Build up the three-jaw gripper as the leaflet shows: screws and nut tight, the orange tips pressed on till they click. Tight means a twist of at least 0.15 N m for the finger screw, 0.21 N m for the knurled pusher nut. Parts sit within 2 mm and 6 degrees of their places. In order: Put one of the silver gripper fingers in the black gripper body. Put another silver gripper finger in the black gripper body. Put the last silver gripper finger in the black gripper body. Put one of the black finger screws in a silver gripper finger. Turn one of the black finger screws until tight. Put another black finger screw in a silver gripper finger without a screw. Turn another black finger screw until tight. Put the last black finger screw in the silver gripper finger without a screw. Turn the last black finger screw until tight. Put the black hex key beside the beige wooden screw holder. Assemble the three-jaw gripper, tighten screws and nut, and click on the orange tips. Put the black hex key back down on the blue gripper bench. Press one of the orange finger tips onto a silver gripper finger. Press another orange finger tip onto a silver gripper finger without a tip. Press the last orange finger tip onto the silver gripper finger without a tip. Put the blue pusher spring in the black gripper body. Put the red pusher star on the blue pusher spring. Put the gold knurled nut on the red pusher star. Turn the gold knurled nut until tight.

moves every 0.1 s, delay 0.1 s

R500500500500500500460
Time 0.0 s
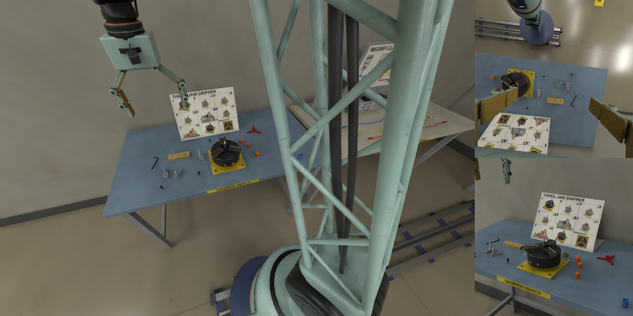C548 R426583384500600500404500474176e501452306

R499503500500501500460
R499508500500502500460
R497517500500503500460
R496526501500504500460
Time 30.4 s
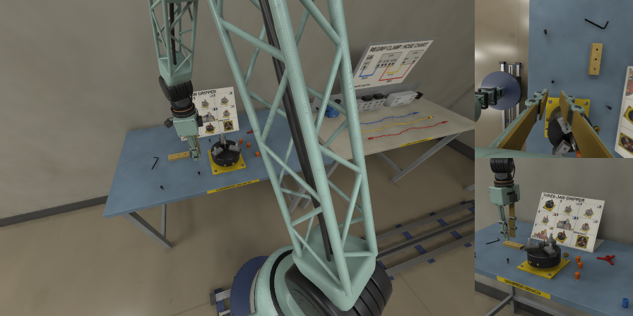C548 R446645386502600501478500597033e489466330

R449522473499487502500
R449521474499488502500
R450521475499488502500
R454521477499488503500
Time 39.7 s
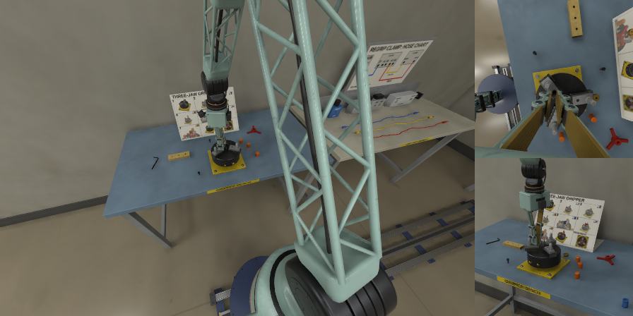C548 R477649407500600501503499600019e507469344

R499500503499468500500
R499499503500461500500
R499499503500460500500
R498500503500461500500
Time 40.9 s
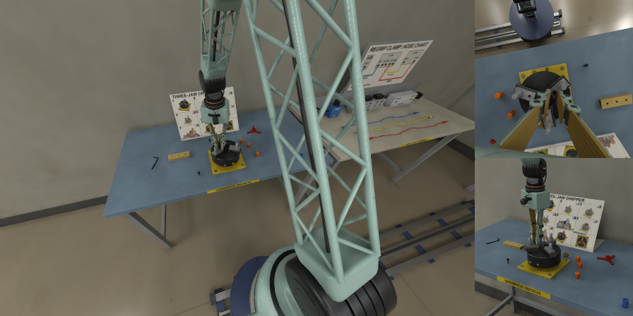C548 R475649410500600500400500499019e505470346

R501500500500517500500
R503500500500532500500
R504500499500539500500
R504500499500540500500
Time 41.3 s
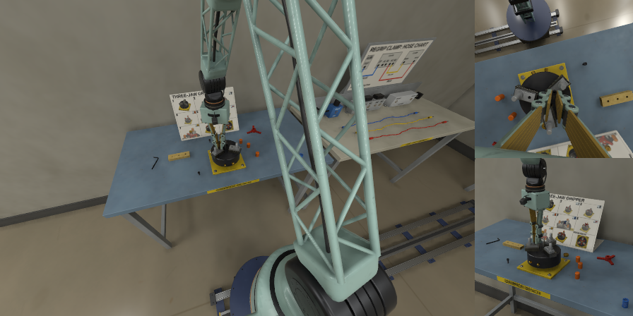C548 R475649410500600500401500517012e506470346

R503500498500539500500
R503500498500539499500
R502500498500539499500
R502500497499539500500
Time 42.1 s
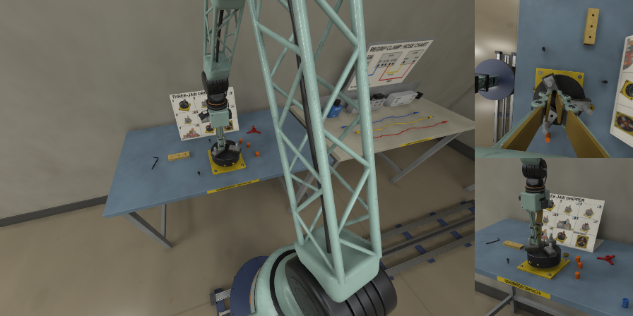C548 R477649408500600501490499600012e507469344

R500500500499504500500
R499500501499484500500
R500500503500468500500
R500500504500461500500
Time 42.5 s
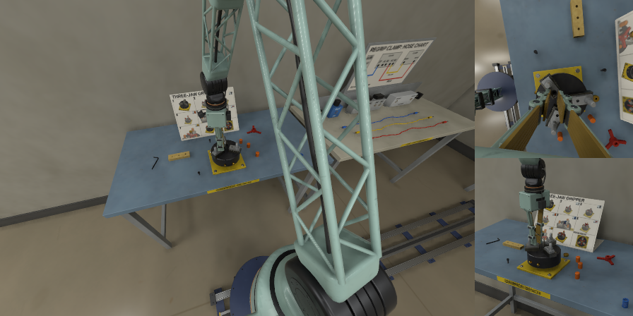C548 R477649408500600500486500599020e506469345

R499500503500460500500
R498500503500460500500
R497500503500461500500
R497500502500461500500
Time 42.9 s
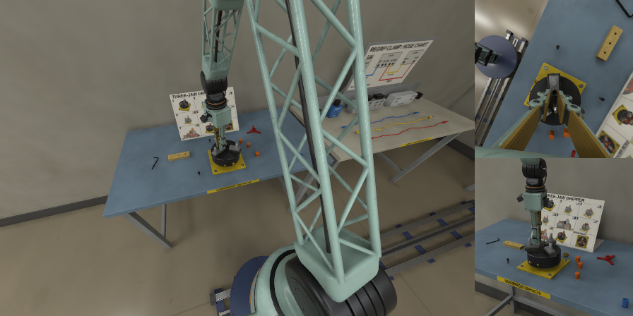C548 R476649409500600500431500572020e506470345

R497501502500461500500
R497500501500461500500
R497500501500461500500
R497500500500463500481
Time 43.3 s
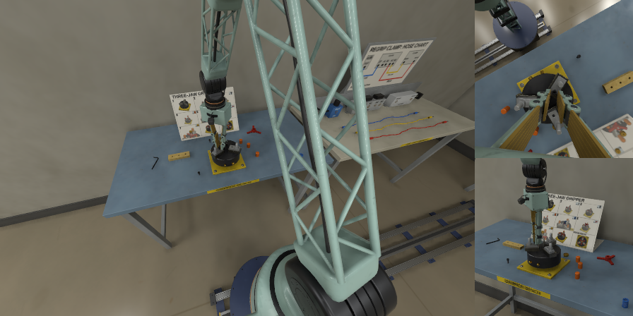C548 R475649410500600500402500520020e505470346

R498501500500477500500
R500500500500496500500
R502500500500517500500
R503500500500533500500
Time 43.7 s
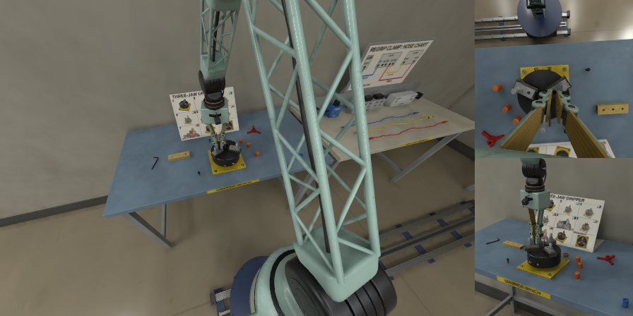C548 R474649410500600500400500497011e505470346

R503500499500539500500
R503500499500539500500
R503500498500539500500
R503500498500539500500
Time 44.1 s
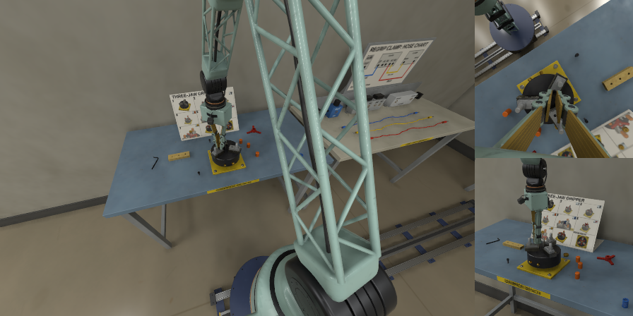C548 R476649410499600501412499547011e506470346

R502500498499539500500
R502500497499539500500
R501500497499539500500
R501500497500539500500
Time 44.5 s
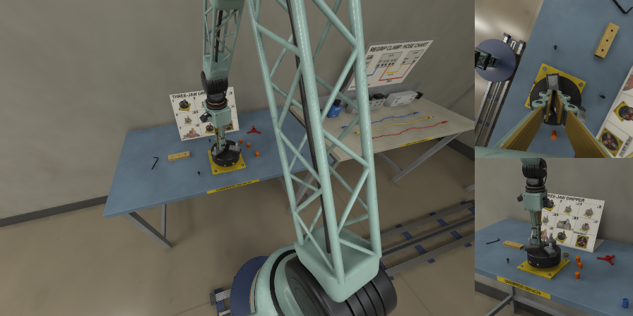C548 R477649408500600501461499592011e507469345

R500500497499537500500
R500500498499524500500
R500500499499509500500
hold
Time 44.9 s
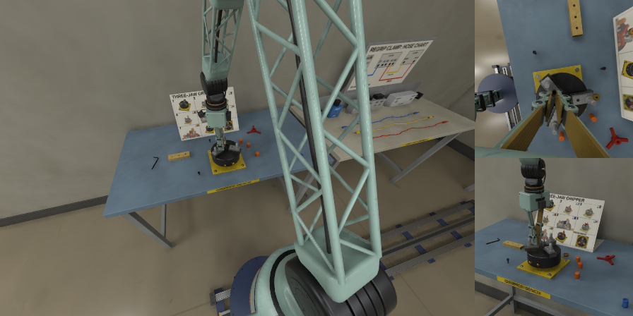C548 R477649407500600500504500600011e506469344

hold
R500500500500498500514
R500500501500494500508
R500500502500481500500
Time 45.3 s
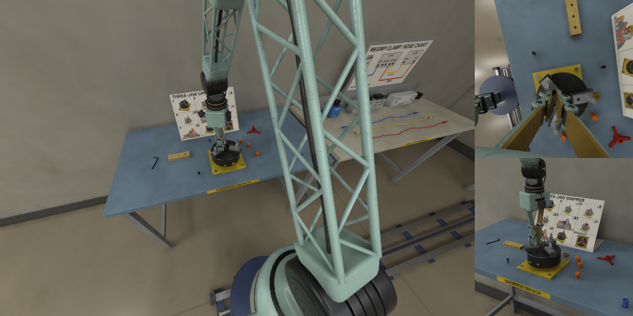C548 R477649407500600500504500600011e506469344

R500501503500467500500
R499501503500461500500
R498500503500461500500
R498499503500461500500
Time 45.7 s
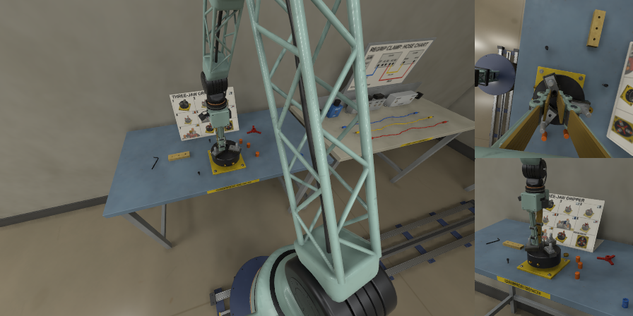C548 R477649408500600500462500592019e506469345

R498500503500461500500
R498500502500461500500
R497500502500461500500
R497501502500461500500
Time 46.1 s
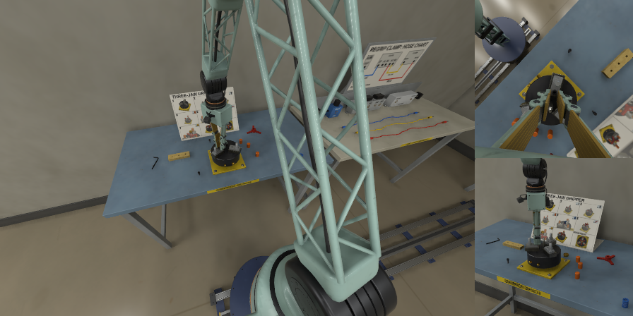C548 R476649410500600500416500554019e506470346

R497501501500461500500
R497500500500464500481
R498500499500479500500
R499500500500498500500
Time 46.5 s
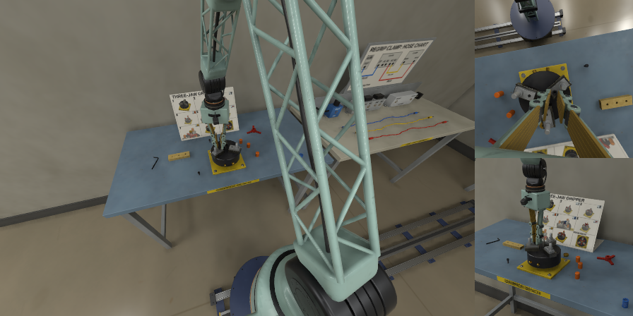C548 R475649410500600500400500497018e505470346

R502500500500518501500
R503500499500533501500
R504500499500539500500
R503500499500540499500
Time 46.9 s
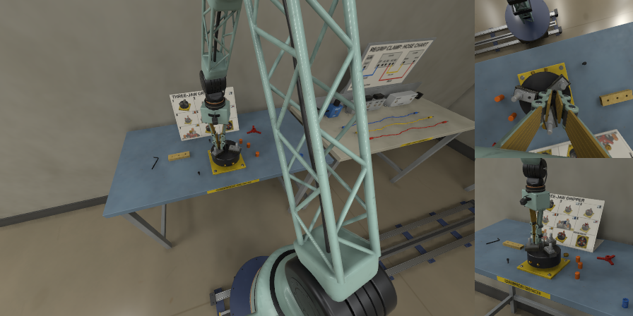C548 R475649410499600500402499519012e506470346

R503500498500540499500
R503500498500539500500
R502500497499539500500
R502500497499539500500
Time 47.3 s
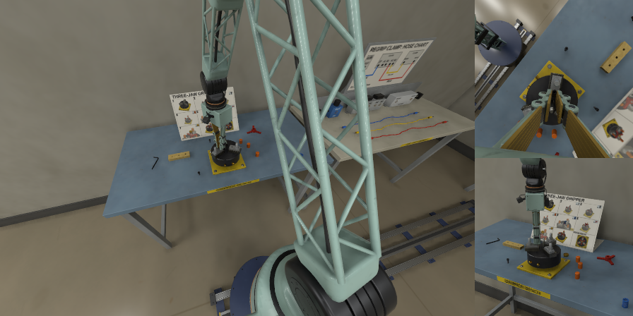C548 R476649409500600501431499572012e506469345

R501500497499539500500
R501500497500539500500
R500500497499536500514
R500500498499521500507
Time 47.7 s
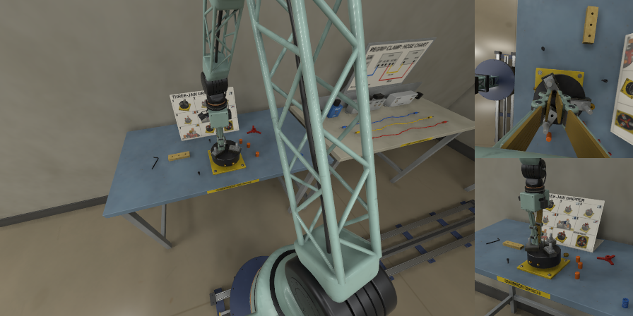C548 R477649408500600501485499599012e506469344

R500500500499502500500
R500500502500482500500
R500500503500467500500
R499500503500461500500
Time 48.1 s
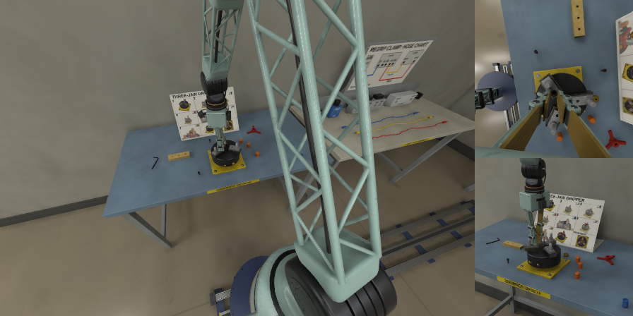C548 R477649408500600500485500599020e506469345

R499500503500460500500
R498500503500460500500
R498500503500460500500
R497500502500461500500
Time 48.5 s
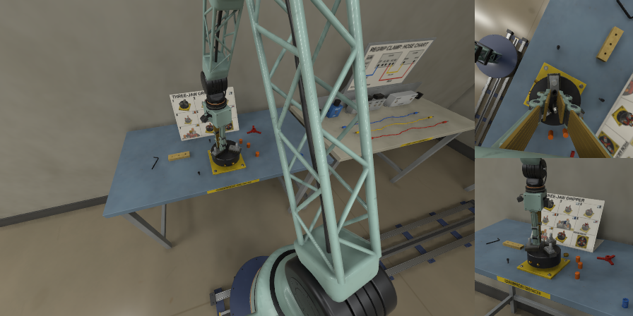C548 R476649409500600500436500577020e506469345

R497500502500461500500
R497500501500461500500
R497501501500461500500
R497501500500464500481
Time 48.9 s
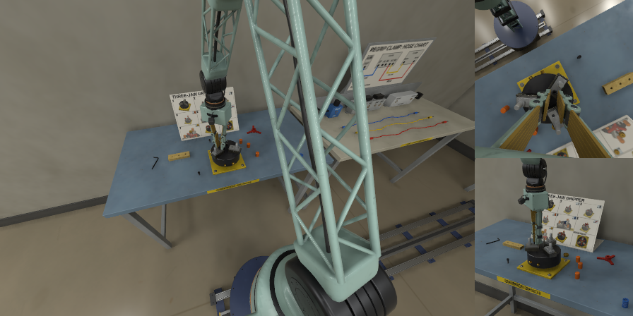C548 R475649410500600500402500518020e505470346

R498500500500479500500
R499500500500498500500
R501500500500519500500
R503500500500534500500
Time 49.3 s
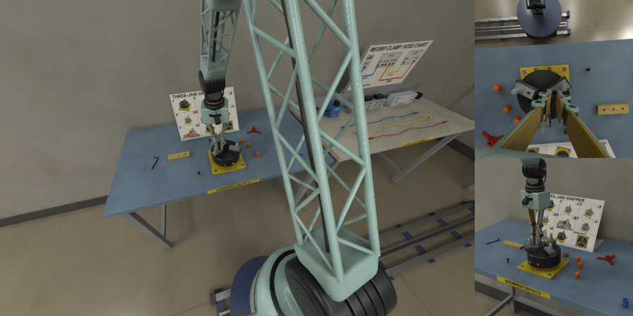C548 R474649410500600500400500498012e505470346

R504500499500539500500
R504500499500540500500
R503500498500540500500
R503500498500539499500
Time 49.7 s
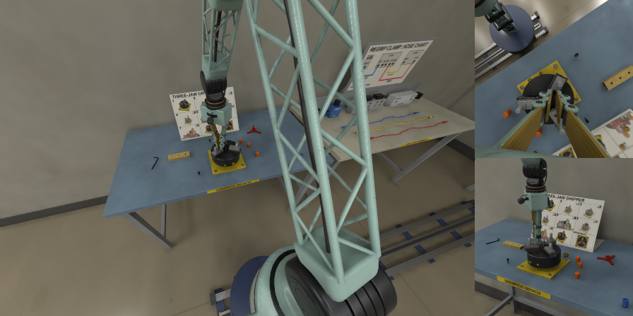C548 R476649410499600500412499548011e506470346

R502500498499539499500
R502500497499539500500
R501501497500539501500
R501500497500539500500
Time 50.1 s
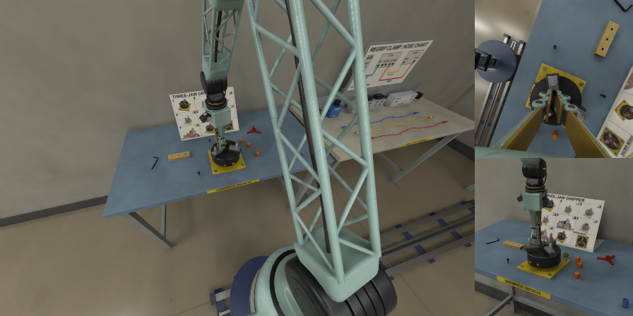C548 R477649409500600500456500590011e506469345

R501500497499536499515
R500500498499521500508
R500500500499502500500
R500501502499482500500
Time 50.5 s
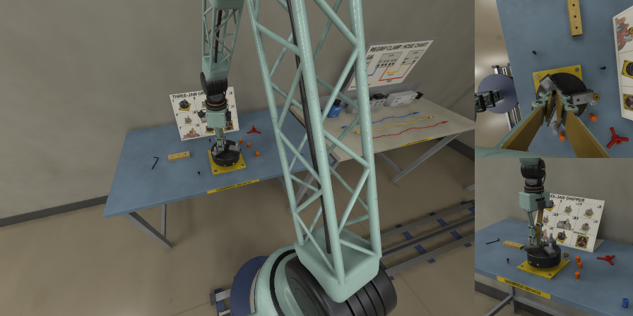C548 R477649407500600501503499600017e506469344

R499501503500466500500
R499500503500460500500
R499499503500460500500
R499500503500461500500
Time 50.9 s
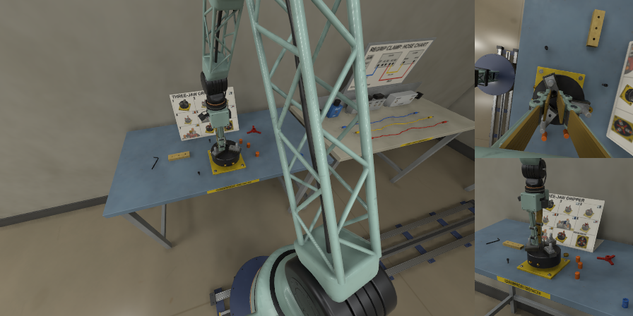C548 R477649409500600500462500592019e506469345

R498500502500461500500
R497500502500461500500
R497500502500461500500
R497500502500461500500
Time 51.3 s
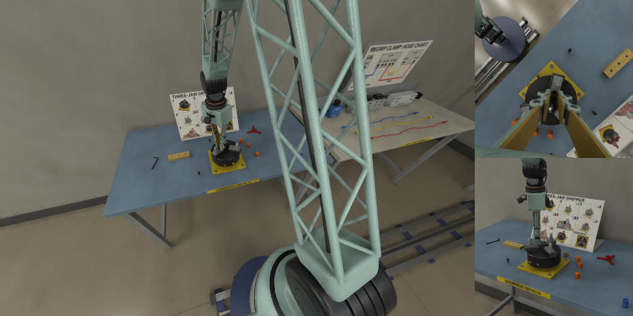C548 R476649409500600500416500554019e506470346

R496501501500461500500
R497501500500464500500
R498500500500478500500
R499500500500492500500
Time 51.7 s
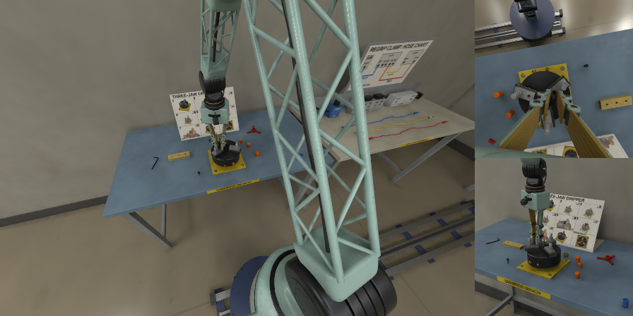C548 R475649410500600500400500497019e505470346

hold
hold
R500500500500502500481
R501500500500506500500
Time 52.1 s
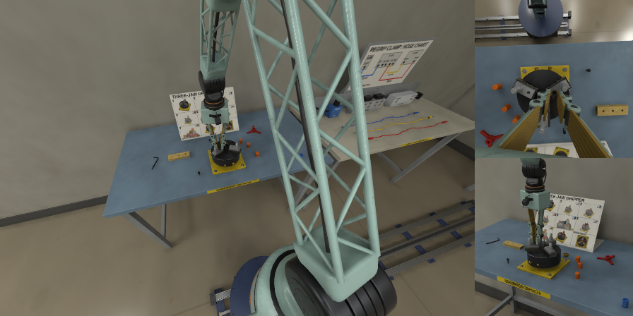C548 R474649410500600500400500491019e505470346

R502500500500520500500
R503500500500533500500
R503500499500538500500
R503500499500539500500
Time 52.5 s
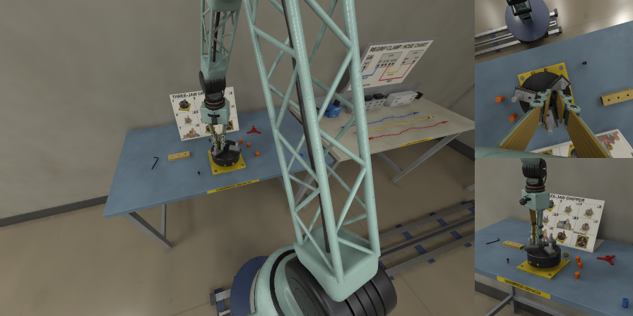C548 R475649410500600500402500519013e505470346

R503500498500539500500
R503500498500539500500
R502500497500539500500
R502500497499539500500
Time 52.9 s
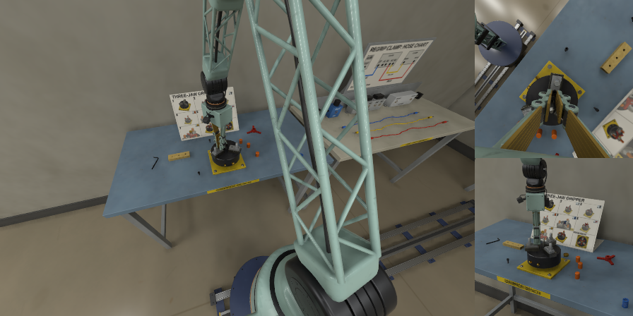C548 R476649409499600501431499572012e506469345

R501500497499540500500
R501500497499539500500
R500500497499536500514
R500500498499521500507
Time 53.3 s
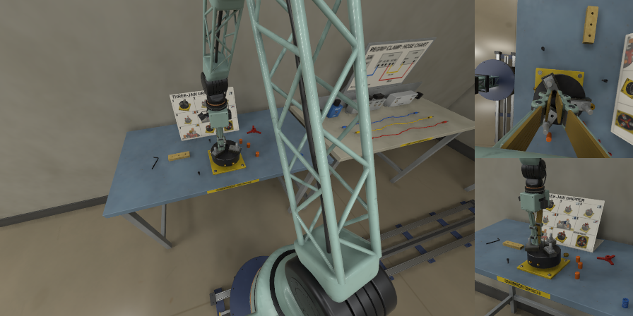C548 R477649408500600501492499600012e506469345

R500500500500502500500
R500500502500482500500
R500500503499466500500
R499500503499460500500
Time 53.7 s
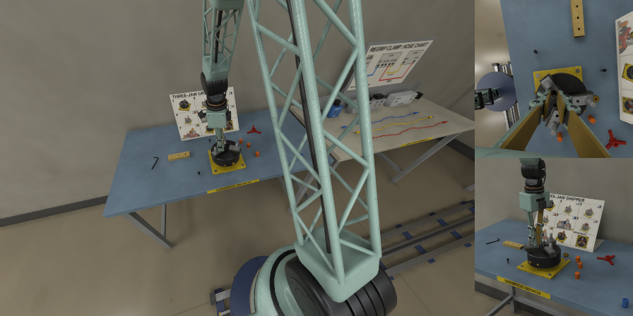C548 R477649408500600501492499600019e506469345

R499500503500460500500
R498500503501461500500
R498500503500461500500
R497500502500461500500
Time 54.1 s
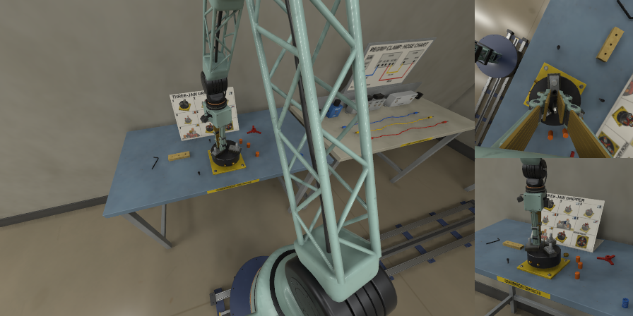C548 R476649409500600500436500577019e506470345

R497500502500461500500
R497500501500461500500
R497500501500461500500
R497500500500464500481
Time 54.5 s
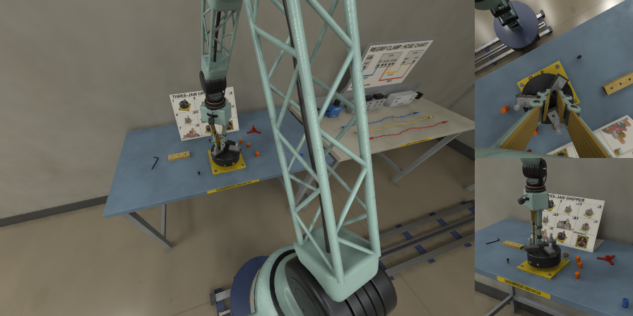C548 R475649410500600500403500526019e506470346

R498500500500479500500
R500501500500498500500
R502500500500518500500
R503501500500533500500
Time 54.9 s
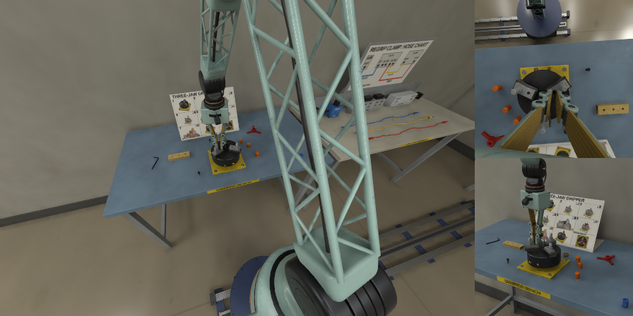C548 R474649410500600500400500498011e505470346

R504501499500540500500
R503501499500540500500
R503501498500539499500
R503501498500539499500
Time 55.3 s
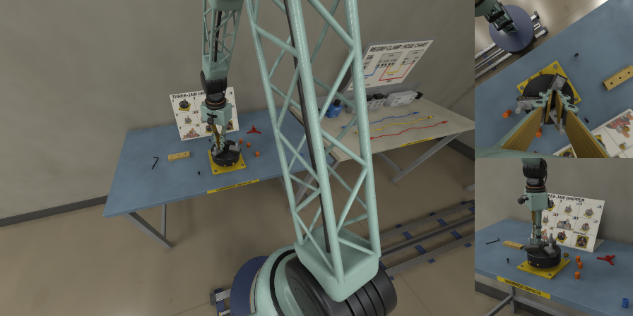C548 R476649410499600500412499548011e506470346

R503501498500540500500
R502501497499540500500
R501501497499539500500
R501500497500539500500
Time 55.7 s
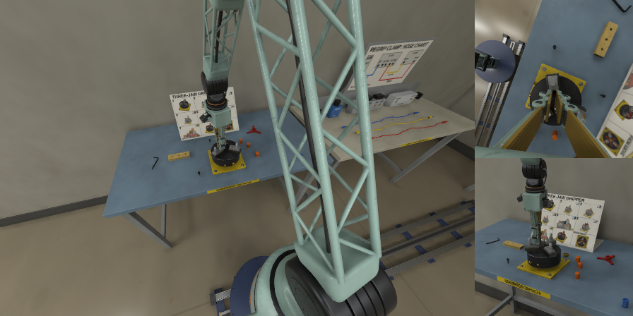C548 R477649408500600500463500593011e506469345

R501500497500536500514
R500500498499521500508
R500500500499502500500
R500501502499481500500
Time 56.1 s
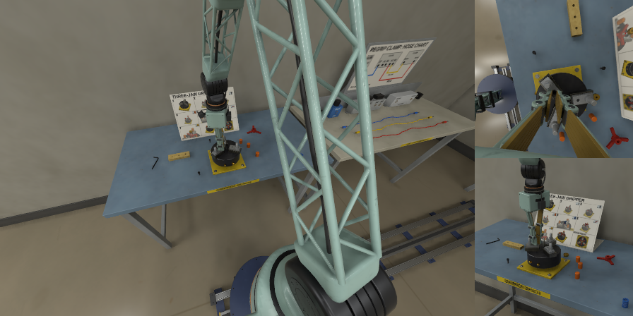C548 R477649407500600501504499600016e506469344

R500501503499466500500
R499500503500461500500
R499499503500461500500
R498500503500461500500
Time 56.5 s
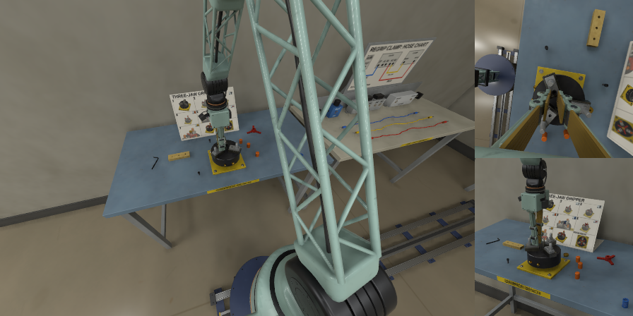C548 R477649409500600500455500589019e506469345

R498501503500460500500
R497500502500460500500
R497499502500461500500
R497500502500461500500
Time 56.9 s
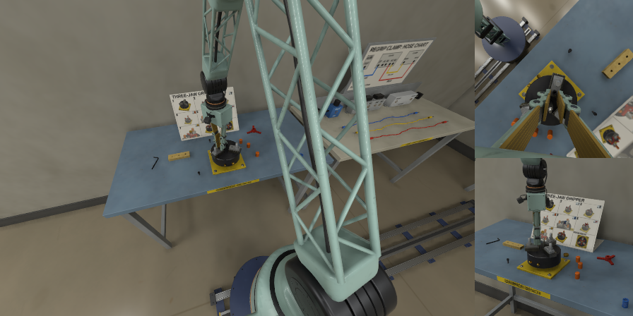C548 R476649410500600500412500547019e506470346

R497501501500461500500
R497501500501464500481
R498500500501479500500
R500499499500498500500
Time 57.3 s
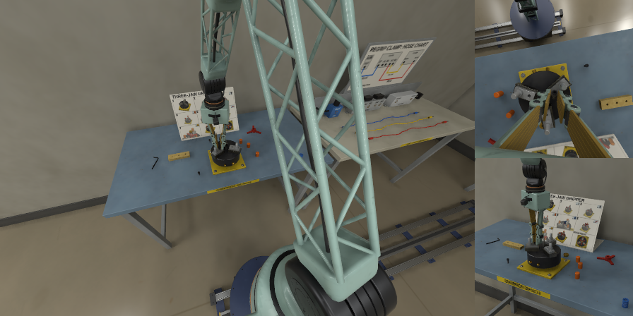C548 R474649410500600500400500493019e505470346

R501500500500519500500
R503500500500533500500
R504500499500539500500
R503500499500540500500
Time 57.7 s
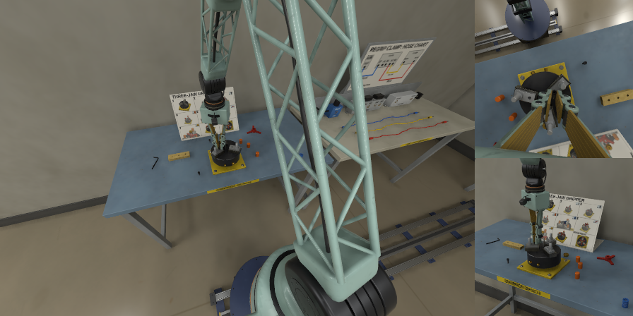C548 R475649410500600500404500526012e506470346

R503500498500539500500
R503500498499539500500
R502500498499539500500
R502500497500539500500
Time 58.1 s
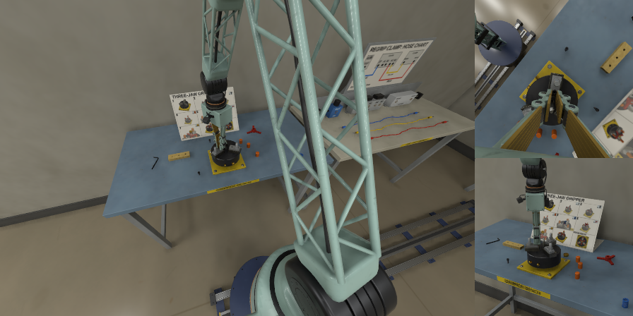C548 R476649409500600500437500577012e506470346

R501500497500539499500
R501500497499539500500
R500500497499537501500
R500500498500523501500
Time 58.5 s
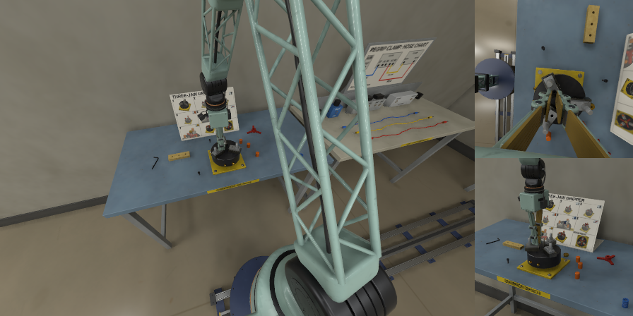C548 R477649408501600501484499599012e506469345

hold
hold
hold
R500500500500499500514
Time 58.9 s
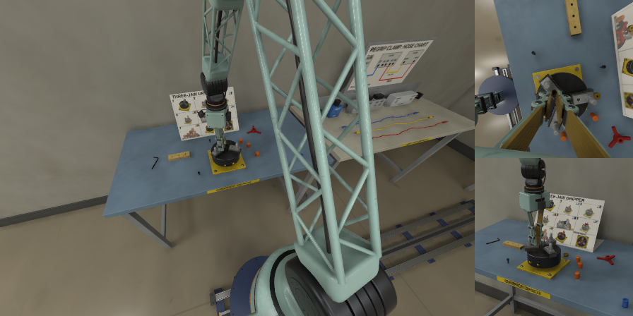C548 R477649407500600500505500600012e506469345

R500500501500495500507
R500500502500481500500
R500500502500467500500
R499500503500461500500
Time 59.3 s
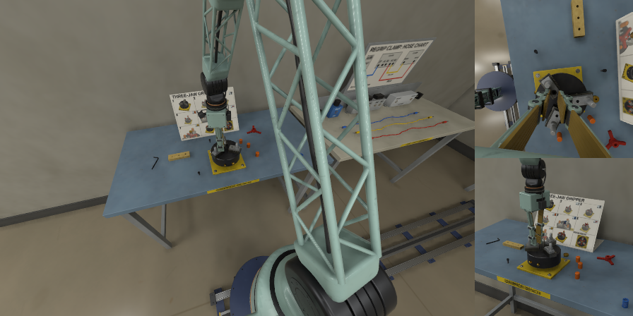C548 R477649408500600500491500600020e506469345

R499500503500460500500
R498500503500461500500
R498500503500461500500
R497500503500461500500
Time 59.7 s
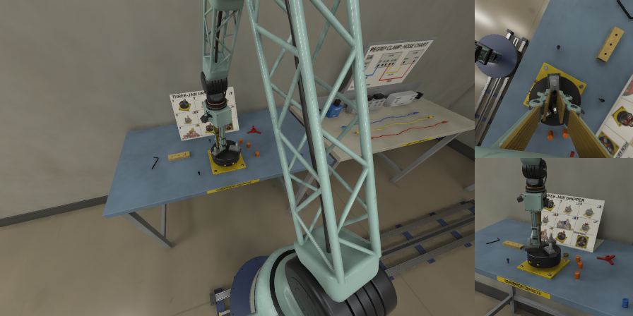C548 R476649409500600500436500577020e506470345

R497501502500461500500
R497501501500461500500
R497500500500461500500
R497500500500464500481
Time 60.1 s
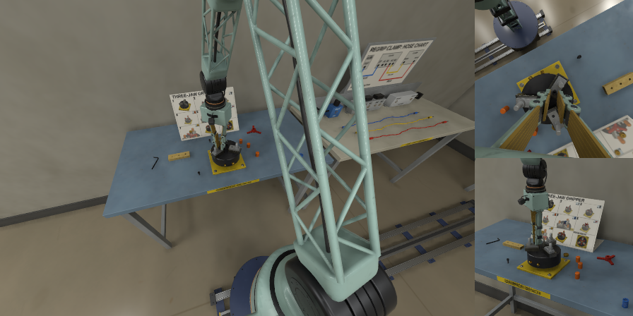C548 R475649410500600500402500519019e505470346

R498500500500479500500
R500500500500498500500
R502500500500518500500
R503500500500533500500
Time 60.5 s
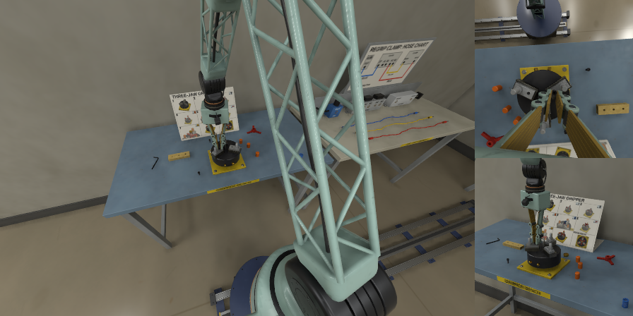C548 R474649410500600500400500494012e505470346

R503500499500539500500
R503500499500540500500
R503500498500540500500
R503500498500539499500
